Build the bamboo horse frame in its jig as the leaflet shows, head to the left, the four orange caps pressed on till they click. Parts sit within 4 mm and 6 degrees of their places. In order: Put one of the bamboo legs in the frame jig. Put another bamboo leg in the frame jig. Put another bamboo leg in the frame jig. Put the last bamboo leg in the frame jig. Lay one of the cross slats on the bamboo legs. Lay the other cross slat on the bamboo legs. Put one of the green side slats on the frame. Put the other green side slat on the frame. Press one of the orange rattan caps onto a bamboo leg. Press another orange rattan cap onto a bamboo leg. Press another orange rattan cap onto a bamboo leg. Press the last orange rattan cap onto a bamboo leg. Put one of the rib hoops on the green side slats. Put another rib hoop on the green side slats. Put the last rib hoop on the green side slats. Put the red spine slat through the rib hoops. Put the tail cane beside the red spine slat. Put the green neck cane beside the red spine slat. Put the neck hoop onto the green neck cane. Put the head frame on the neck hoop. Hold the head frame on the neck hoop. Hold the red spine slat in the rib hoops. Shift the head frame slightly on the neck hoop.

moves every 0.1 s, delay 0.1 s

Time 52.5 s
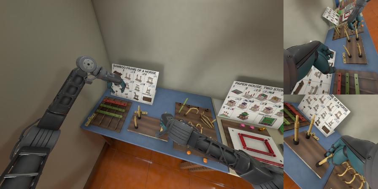C549 R534642309499600500501500600006t515535624i524554626m506558626r490541561e614612245 L462610350500600500404500474036t515479624i524428625m506428625r490460566e401601276

R500506500
R500506500
R500506500
R500506500
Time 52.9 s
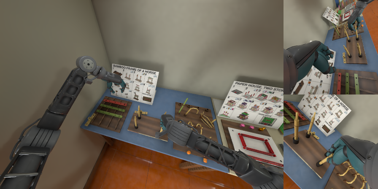C549 R534645309499600500501500600006t515535624i524554626m507558626r490541561e614613244 L462610350500600500404500474036t515479624i524428625m506428625r490460566e402601276

R500505500
R500503500
R500499500
hold
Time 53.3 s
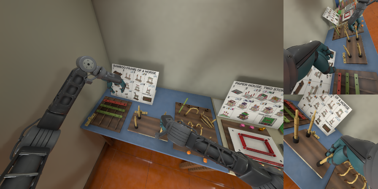C549 R534646309499600500501500600006t514535624i524554626m507558626r490541561e614613243 L462610350500600500404500474036t515479624i524428625m506428625r490460566e402601276

hold
R500500500
Rt501504499m499497498
hold
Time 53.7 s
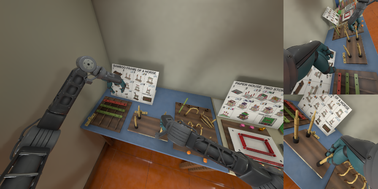C549 R534646309499600500501500600006t514535624i524554626m507558626r490541561e614613243 L462610350500600500404500474036t515479624i524428625m506428625r490460566e402600276

Rt501502499m500498499
Rt500501500i500499500m501500500
Rt500498500i500502500m501502501
Rt499496500i500504500m500504500
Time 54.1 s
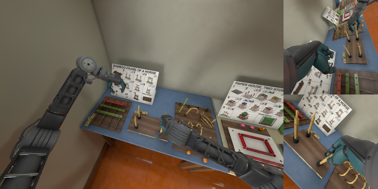C549 R534646309499600500501500600007t515534624i524554626m507558626r490541561e614613243 L462610350500600500404500474036t515479624i524428625m506428625r490460566e402601276

Rt500493500i501509500m500507500
Rt500491500i500515500m500509500r500499502
Rt501495500i500510500m500506500r500499503
Rt501499500r500499504
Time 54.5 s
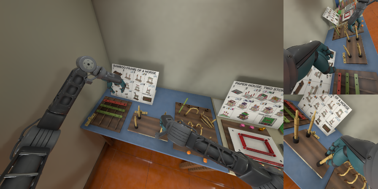C549 R534646309499600500501500600024t514526624i524565626m507566626r490541562e614613243 L462610350500600500404500474036t515479624i524428625m506428625r490460566e402601276

hold
Rt500501500
R500497500 L502502500
R500489500 L506509500
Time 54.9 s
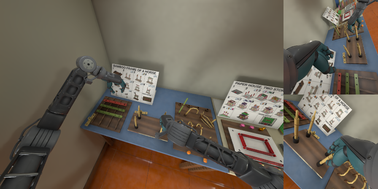C549 R534646309499600500501500600026t515526624i524568626m506567626r490540566e614613243 L462610350500600500404500474036t515479624i524428625m506428625r490460566e402601276

R500477500 L513518501500501500500
R501462500 L522529502500503500500
R503453501500498500500 L529538502500503500500
R510455503500492500500 L534544502500503500500
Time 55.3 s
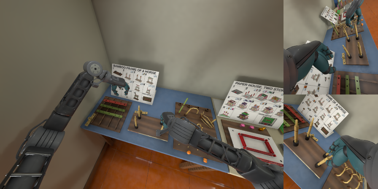C549 R534632310499600500500500600026t515526624i524568626m506567626r490540566e613609247 L470621351500600500403500476036t515479624i524428625m506428625r490460566e406605276

R518464505500485500500t500495500i500505500m500505500 L535547502501503500500
R527475507500477500500 L536547502501504500500
R531483509500472500500 L535548502501504500500
R533488511500469500500 L535547502500503500500
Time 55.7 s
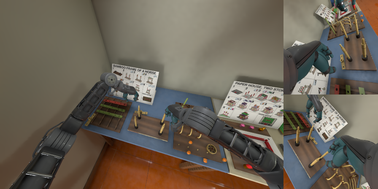C549 R542621312499600500477500597034t515522624i524572626m507572626r490540566e619604244 L482637352500600500402500481036t515479624i524428625m506428625r490460566e413610276

R533489511500469500500 L533548502500503500500
R534489510500469500500 L528548502501503500500
R534488510500469500500 L521546501
R533488510500468500500 L512540500501501500500
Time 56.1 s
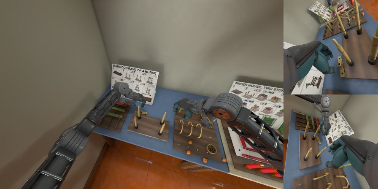C549 R555616316500600500438500579036t515522624i524572626m507572626r490540566e627598236 L495656353500600500401500485036t515479624i524428625m506428625r490460566e424615277

R532489511500469500500 L505531500
R530489510500471500500 L502520501
R525491508500476500500 L501511501500500500500
R518493505500483500500 L500505500
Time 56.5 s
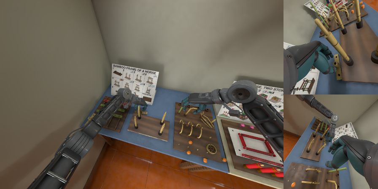C549 R569611320499600501410499544036t515521624i524573626m507572626r490540566e627595237 L497668354500600501401500485036t515479624i524428625m506428625r490460566e429618275

R511497503500489500500
R506499502500494500500
R503499501 L500500500
R501499501500499499500
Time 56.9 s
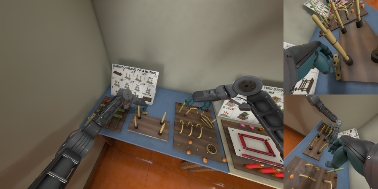C549 R572610321499600501406499535036t515521624i524573626m507572626r490540566e626595239 L497669353500600500401500485036t515479624i524428625m506428625r490460566e429618275

hold
hold
hold
L501508498
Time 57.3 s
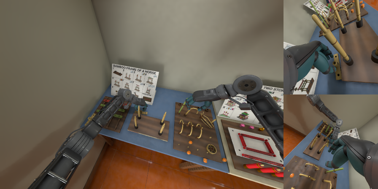C549 R572610321500600501406500534036t515521624i524573626m507572626r490540566e626595240 L497669354500600500401500485036t515479624i524428625m506428625r490460566e429618275

L501515497500501499500
L501519497
L501516500
L500510501
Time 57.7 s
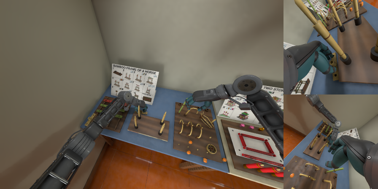C549 R572610321500600501406500534036t515521624i524573626m507572626r490540566e626595240 L498675353501600500401501486036t515479624i524428625m506428625r490460566e431620274

L500504500
hold
Lt500494500i500505500m500504500
hold
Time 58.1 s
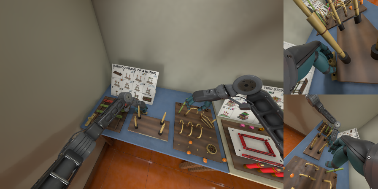C549 R572610321500600501406500534036t515521624i524573626m507572626r490540566e626595240 L498676353501600500401501486035t515478624i524428625m506428625r490460566e431620274

Lm500504500
Lt500495500i500505500m500504500
Lt500496500m500504500
Lt500496500i500505500m500504500
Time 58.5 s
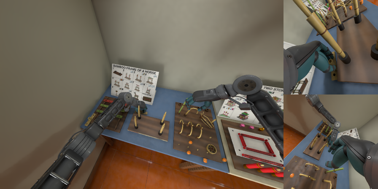C549 R572610321500600501406500534036t515521624i524573626m507572626r490540566e626595240 L498676353501600500401501486023t515472624i524434625m506433625r490460566e431620274

Lt500496500i500505500m500504500
Lt500496500i500505500m500504500
Lt500496500i500505500m501504500
Lt500498500i500505500m501505500
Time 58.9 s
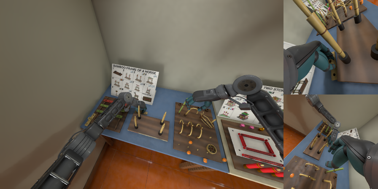C549 R572610321500600501406500534036t515521624i524573626m507572626r490540566e626595240 L498676353501600500401501486014t515468625i524440626m506438625r490460566e431620274

Lt500497499i500501499m500501499
Lt501493498i499502499m499502499r500500498
Lr500500497
Lt501492498i499504499m500503499
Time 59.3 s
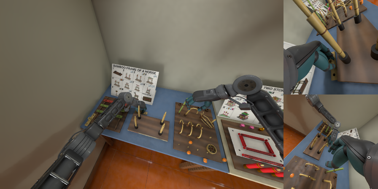C549 R572610321500600501406500534036t515521624i524573626m507572626r490540566e626595240 L498676353501600500401501486012t515467624i524440625m506438625r490460565e431620274

Lm500504499r500500497
Lr500500497
hold
Lr500500497
L500495500
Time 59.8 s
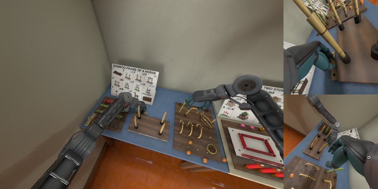C549 R572610321500600501406500534036t515521624i524573626m507572626r490540566e626595240 L498676353501600500401501486012t515466624i524441625m506439625r490460561e431620274

L500486500
L500472501r500499499
R500500500 L500457501e488488507
L501446501
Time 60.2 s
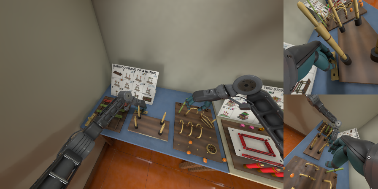C549 R572610321500600501406500534036t515521624i524573626m507572626r490540566e626595240 L498671353501600500401501486012t515466624i524441625m506439625r490459559e430619275

L503441500
L508442499500497500500
L514445496500493500500
L521453494499486500500
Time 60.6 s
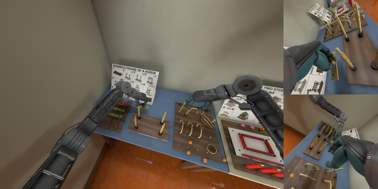C549 R572610321500600501406500534036t515521624i524573626m507572626r490540566e626595240 L499648353501600501401501485012t515466624i524441625m506439625r490459558e426613278

L527462492499478500500
L533473489499472500500
L537479487500470499500
L538483484500469499500
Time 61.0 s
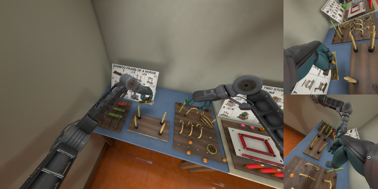C549 R572610321500600501406500534036t515521624i524573626m507572626r490540566e626595240 L509632349500600500409500459012t515466624i524441625m506439625r490459558e427610280

L535484480500469500500
L532484476500469500500
L528484472500469500500
L524485468500469499500
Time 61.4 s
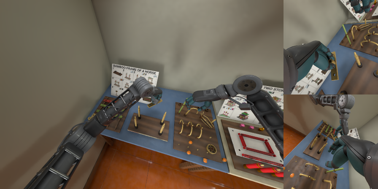C549 R572610321500600501406500534036t515521624i524573626m507572626r490540566e626595240 L525625341500600500439500421012t515466624i524441625m506439625r490459558e437611280

L520485464500469499500e524496500
L517486462499469500500e521486505
Re502497499 L515489463499469500500e520475509
L512498470500474500500e516475509
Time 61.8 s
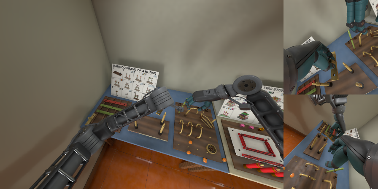C549 R572610321500600501406500534036t515521624i524573626m507572626r490540566e626595240 L532620328501600500472501404012t515466624i524441625m506439625r490459558e444609280

L509510478500483500500e509484505
L504517487499492501500e502492503
L501515494499497500500e498496502
L500509499e497497502
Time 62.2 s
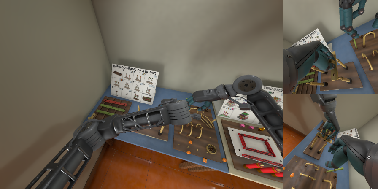C549 R572610321500600501406500534036t515521624i524573626m507572626r490540566e626594239 L536622318501600501498501400012t515466624i524441625m506439625r490459558e448602283

L500505501
hold
L500501500
hold
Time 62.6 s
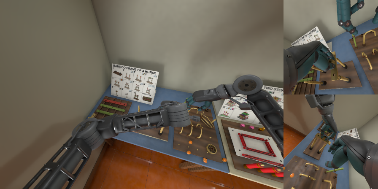C549 R572610321500600501406500534036t515521624i524573626m507572626r490540566e626594239 L536625318501600500499500400012t515466624i524441625m506439625r490459558e447601283

hold
L500501500500500501500
L500503499501500501500
L500505498502499501500
L499506498502499501500
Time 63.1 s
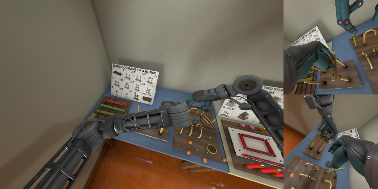C549 R572610321500600501406500534036t515521624i524573626m507572626r490540566e626594239 L536625318500600501499501400012t515466624i524441625m506439625r490459558e447601283

L499505498
L500504499
L500504500t500494498i500503499m500504498r500499500
L500504500500500501500
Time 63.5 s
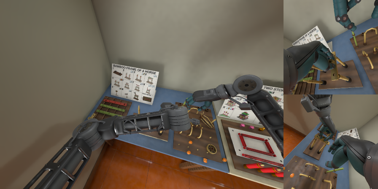C549 R572610321500600501406500534036t515521624i524573626m507572626r490540566e626594239 L535627317499600502500502400012t515466624i524441625m506439625r490459558e447602283

L500505500
L500505500
L500506500
L500506500
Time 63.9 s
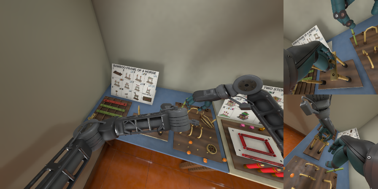C549 R572610321500600501406500534036t515521624i524573626m507572626r490540566e626594239 L535629317498600502500502400011t515466624i524441625m506440625r490458558e447603282

L500506500t500495499m500502499
L500506501r500500501
L500506501r500501501
L500506500t501495499i499502500
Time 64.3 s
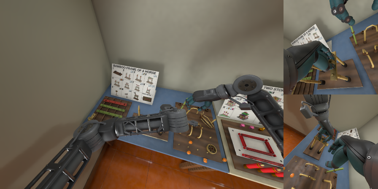C549 R572610321500600501406500534036t515521624i524573626m507572626r490540566e626594239 L535632317498600502500502400011t514467624i524441625m506439625r490458559e447604282

L500506500
L500506500
L500505500
hold
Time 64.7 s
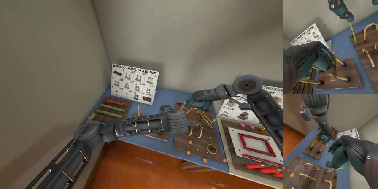C549 R572610321500600501406500534036t515521624i524573626m507572626r490540566e626594239 L535634317498600502500502400012t515467624i524441626m506439625r490459559e447605282

L500502499
Li499503499r500500501
L500500500t501494498m500503499
Lt501493498i499504498r500499499
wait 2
